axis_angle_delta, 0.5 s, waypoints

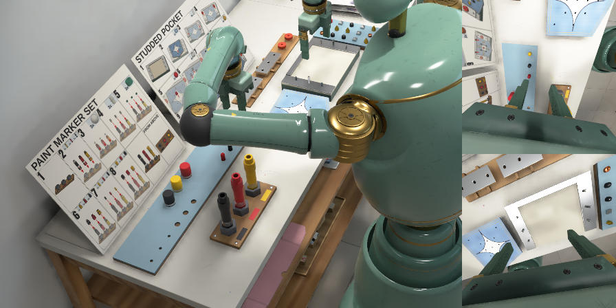R 466 -242 144, 0 0 -100, 0 -100 0, 110. L 485 141 179, 0 0 -100, -100 2 0, 42. Base. Camera -441 1212 1379, 48 -54 -69, -81 -58 -11

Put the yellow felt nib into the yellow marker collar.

right position: 0.0 0.0 0.0
left position: 3.2 -2.9 -1.3; rotation: 0.00 -0.01 1.00 50.0
base: 0.0 0.0 0.0
